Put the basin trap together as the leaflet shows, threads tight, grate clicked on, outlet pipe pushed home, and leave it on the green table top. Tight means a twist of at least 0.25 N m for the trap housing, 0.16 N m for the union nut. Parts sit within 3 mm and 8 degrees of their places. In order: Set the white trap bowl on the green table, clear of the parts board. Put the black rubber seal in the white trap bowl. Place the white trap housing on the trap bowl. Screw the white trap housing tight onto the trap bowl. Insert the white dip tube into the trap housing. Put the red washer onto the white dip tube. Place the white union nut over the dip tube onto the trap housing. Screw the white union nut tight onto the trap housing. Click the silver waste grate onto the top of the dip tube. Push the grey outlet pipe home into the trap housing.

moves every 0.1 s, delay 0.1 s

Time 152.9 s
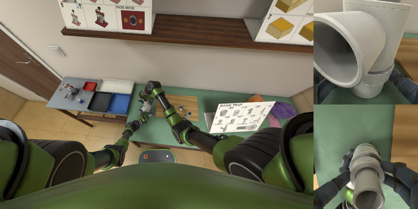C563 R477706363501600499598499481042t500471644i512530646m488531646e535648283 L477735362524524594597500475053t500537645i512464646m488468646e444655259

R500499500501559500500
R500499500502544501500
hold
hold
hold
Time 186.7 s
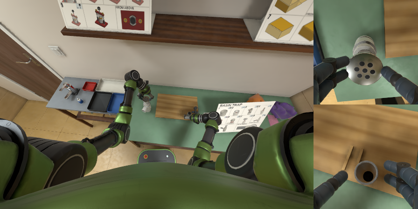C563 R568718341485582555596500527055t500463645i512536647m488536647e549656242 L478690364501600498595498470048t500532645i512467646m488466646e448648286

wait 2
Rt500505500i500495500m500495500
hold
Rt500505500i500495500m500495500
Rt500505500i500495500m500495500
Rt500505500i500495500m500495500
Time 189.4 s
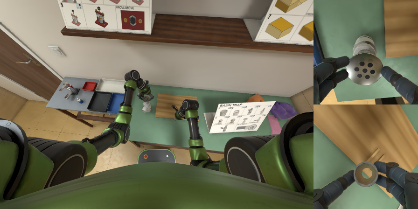C563 R539706336515591540557459571024t500479644i512520647m488520646e555656242 L478690364501600498595498470048t500532645i512467646m488466646e449648286

R443500495511469470500
R441501495514469472500
R437501494517468473500
R433502490520468476500
R430504485522468480500
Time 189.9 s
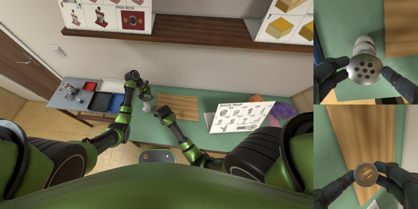C563 R516706335526572564504433574024t500479644i512520647m488520646e557656246 L478690364501600498595498470048t500532645i512467646m488466646e449648286

R429507479523469484500
R429510474523470488500
R429513471523471491500
R430514470523471493500
R436514471521474494500
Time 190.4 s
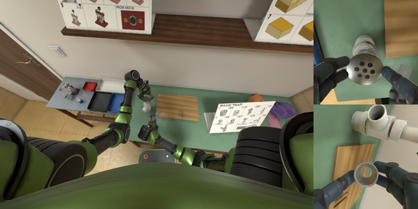C563 R488710327506544589466417544024t500479644i512520647m488520646e555656249 L478690364501600498595498470048t500532645i512467646m488466646e449648286

R447512475517478495500
R462508482512484497500
R479505489507490498500
hold
hold
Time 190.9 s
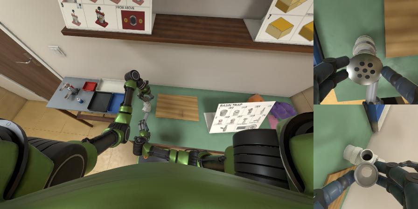C563 R473712321488529595455413520024t500479644i512520647m488520646e551656250 L478690364501600498595498470048t500532645i512467646m488466646e449648286

hold
R500499499
hold
R498501501500501500500
R494503503501502500500
R489507507502504499500t500511497i500488496
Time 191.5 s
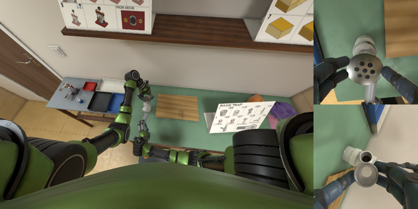C563 R472713321488529595455413520024t500479644i512520647m488520646e550656250 L478690364501600498595498470048t500532645i512467646m488466646e449648286

R483511510504506498500
R478514512505508498500
R476515514505508497500
R477514514505508498500
R482512513504507498500
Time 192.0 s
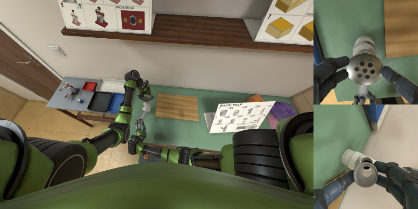C563 R466717325497523597454413519024t500479645i512520647m488519646e533653255 L478690364501600498595498470048t500532645i512467646m488466646e449648286

R488508511
R495504508501503499500 L501500499
R499501505
hold
hold
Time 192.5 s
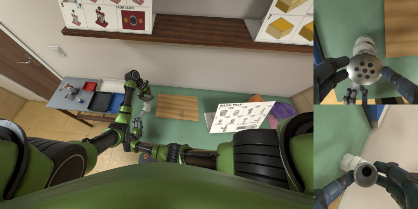C563 R462720329503520598454414519024t500479645i512520647m488519646e524651258 L478690364501600498595498470048t500532645i512467646m488466646e449648286

hold
hold
R501499500500501500500
R502499501
R503499502501502500500
R503500504
